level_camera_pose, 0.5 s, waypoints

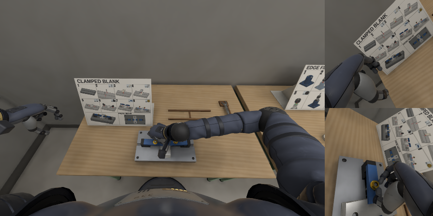R -32 601 231, -2 100 -1, -84 -1 54, 2, tips 17 34 106, 18 58 107, 7 45 70, -10 42 62, -21 41 56. L -434 408 221, 0 100 0, -16 0 -99, 49, tips 15 -15 124, 24 -78 125, 6 -79 125, -10 -40 66, -21 -39 60. Base. Camera 680, 0 80 59, 100 0 0
R492650308498600499416499554002t500500500i500500500m500500500r500500500l500500500 L392602305500600500484500401049t500500500i500500500m500500500r500500500l500500500 B500500500

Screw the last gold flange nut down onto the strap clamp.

R492650307498600499416499554011t491495501i509506501m500500499r500500499l499500499 L391602305500600500484500401049r500500499
